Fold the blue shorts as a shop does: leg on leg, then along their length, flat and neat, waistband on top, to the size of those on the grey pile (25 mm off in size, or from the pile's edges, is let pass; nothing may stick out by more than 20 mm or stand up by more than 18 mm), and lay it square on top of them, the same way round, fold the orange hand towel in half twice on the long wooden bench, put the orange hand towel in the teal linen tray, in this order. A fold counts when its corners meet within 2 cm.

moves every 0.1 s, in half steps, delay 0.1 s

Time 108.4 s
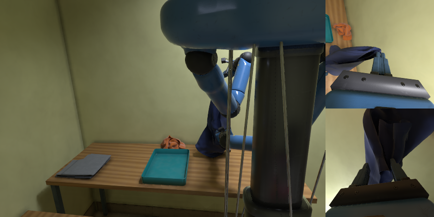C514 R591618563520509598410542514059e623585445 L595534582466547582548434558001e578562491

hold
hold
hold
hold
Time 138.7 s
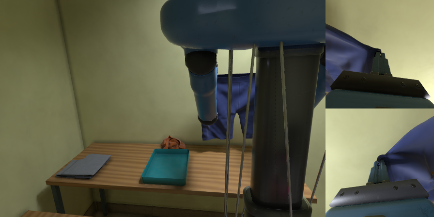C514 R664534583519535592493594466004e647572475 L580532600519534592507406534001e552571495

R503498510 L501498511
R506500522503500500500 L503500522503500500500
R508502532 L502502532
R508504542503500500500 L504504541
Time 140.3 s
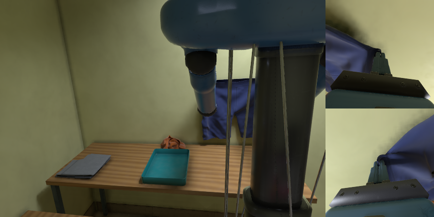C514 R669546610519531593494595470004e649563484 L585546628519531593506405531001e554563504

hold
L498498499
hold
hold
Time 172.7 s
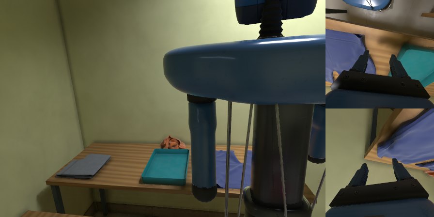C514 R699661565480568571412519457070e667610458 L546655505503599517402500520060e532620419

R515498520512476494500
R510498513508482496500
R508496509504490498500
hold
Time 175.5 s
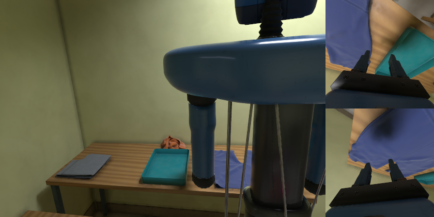C514 R662643521490586550414518453050e641623421 L546642526500598522400501493055e536623444

R432506441487504497500 L498502532503490500500
R429508444487504497500 L497502533504490498500
R430508447488506499500 L495504532502490497500
R430510447487506500500 L494506533502490497500
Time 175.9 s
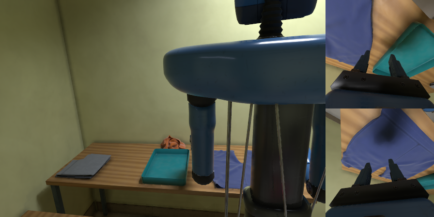C514 R647644508494591542412515454050e640622410 L545643533499597524401503485055e536623449

R430510447486504499500 L494506533501490498500
R428512449487504497500 L492508532501490498500
R427514450488504499500 L491510534504490498500
R426518452487504500500 L494512533504490498500
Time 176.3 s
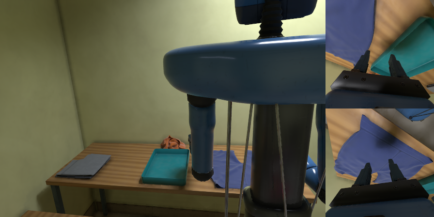C514 R632646496498594533411513457050e644621403 L544644540499597525403505477055e537622455

R423518455487504500500 L494512533501490498500
R425518456488504499500 L494514533501490498500
R428518456488504499500 L494514533501490498500
R434520461488504499500 L494514531501492498500
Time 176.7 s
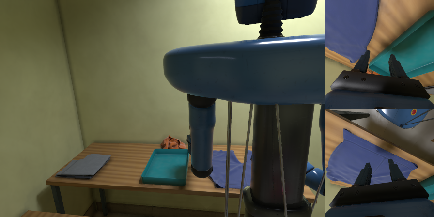C514 R614650484501597524409511460050e649621405 L542648548498597526405507469055e537621459

R442518470490504500500 L495512526504494498500
R458514479492502501500 L496510518503494500500
R473508489 L497506510
R487504495497500500500 L499502504
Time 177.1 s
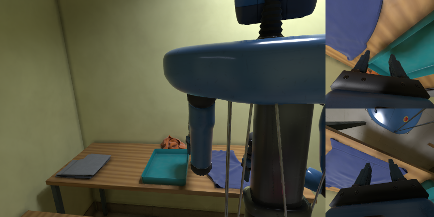C514 R602654477503598517408510462050e649622410 L541651554498596527407508463055e537620463

hold
hold
hold
B500502498
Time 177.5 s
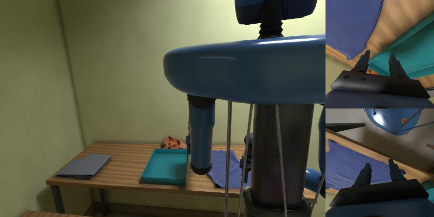C514 R600654477503599516408509461050e649622411 L541651555497596527407508463055e537620463

B501509491
B502518481
B504527471
B505535462
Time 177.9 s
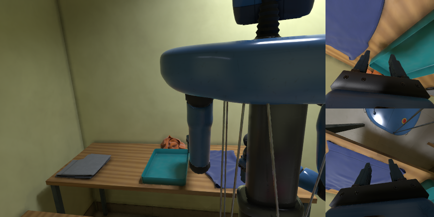C514 R599654477503599516407509464050e645622410 L542651557498596528406508466055e535620466

B506543455
B507549448
B508554442
B509557439
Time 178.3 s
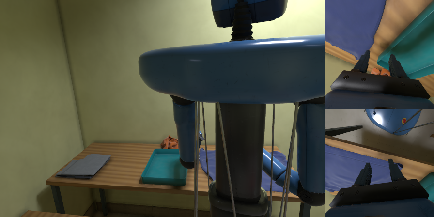C514 R589654482506599516403509479050e627622409 L545651570503596527402508481055e525620478

B510558437
B510558437
B509557439
B509554441
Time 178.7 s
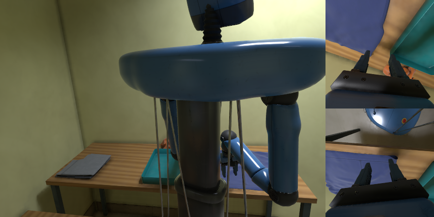C514 R578654490509599514400509498050e602622410 L552651585508596526400508500055e516620498

B508550446
B506545452
B505537460
B504529468
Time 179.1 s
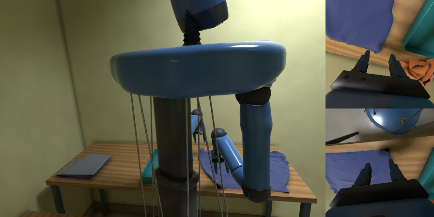C514 R571654498511599512401509514050e581622416 L560651596512596525402508516055e510620517

B503521477
B501512487
hold
hold
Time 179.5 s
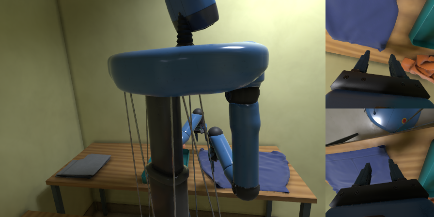C514 R568654502512599512402509520050e572622419 L564651600513596524403508522055e509620526

hold
hold
hold
hold
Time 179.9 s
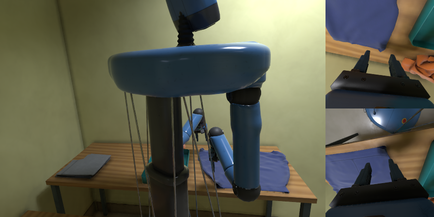C514 R569654501511599512402509520050e572622419 L564651599513596524403508522055e509620526

hold
hold
hold
R500504500 L500504500
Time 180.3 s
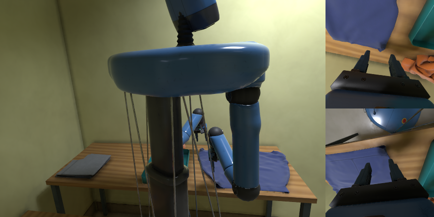C514 R569654501511599512402509520050e572622419 L564651599513596524403508522055e509620526

R500508500 L500512500
R500516500497500500500 L499520502
R500524500494500501500 L499528502
R498534499493500502500 L497540500
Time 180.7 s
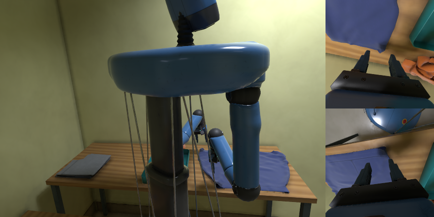C514 R569656501511599511402509520050e572622419 L564654599513596524403508522055e508620525

R500540497493502502500 L499548502
R500544497493502502500 L499550502
R498546499493500502500 L498548503
R500546500492500501500 L498548503
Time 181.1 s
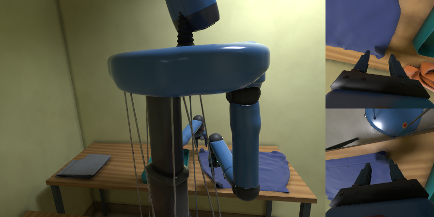C514 R569666501510599505402509520050e572622420 L563665599513596524403508522055e507621524

R500544500493500502500 L499546504
R498538499494500501500 L499540504
R498530499496500502500 L499532502
R498518499497500500500 L498520499498500499500
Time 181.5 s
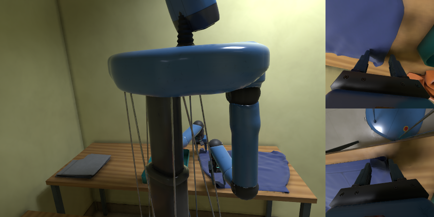C514 R568675501509600499402509520050e571622421 L563675601513596524403508522055e507621523

R498510499 L500510500
R498504499500500500500
hold
L500500500
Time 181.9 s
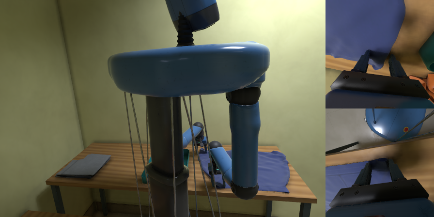C514 R568678501509600499402509520050e571623422 L563677601514596523403509522055e507621523

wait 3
R500500500
R500502500 L500500500
L500502500
R500502500
R500502500 L502502501
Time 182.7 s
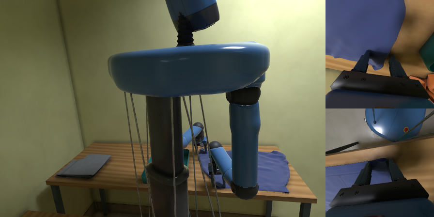C514 R568678501509600499402509520050e571623422 L563677600514596523403509522055e507621523

R500504500 L500502503
L499502502
L500500500
hold
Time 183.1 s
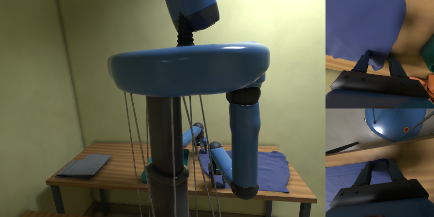C514 R568679501509600499402509520050e571623422 L563678601514596523403509522055e507621524

hold
L500500500
R503500500500500500490 L503500500500500500477
R508502499500500500490 L510500497
R510504497500500500490 L511500499
R507504498500500500490 L506500499
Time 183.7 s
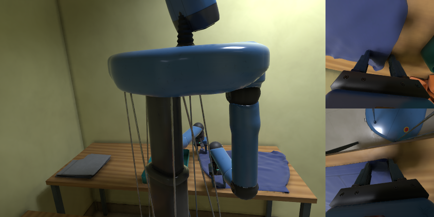C514 R569679501509600499402509519044e571622422 L564678601514596523403509522055e507621524

R501502498500500500490
R500502500500500500490
R500500500
hold
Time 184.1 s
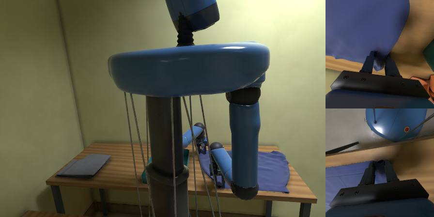C514 R570679500508600499402509519030e571622421 L565678601514596523403509522032e507621524

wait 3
R503500500500500500490 L503500500500500500490
R506502499500500500490 L507502498500500500490
R507502498500500500490 L508502499500500500490
R504502498 L504502501
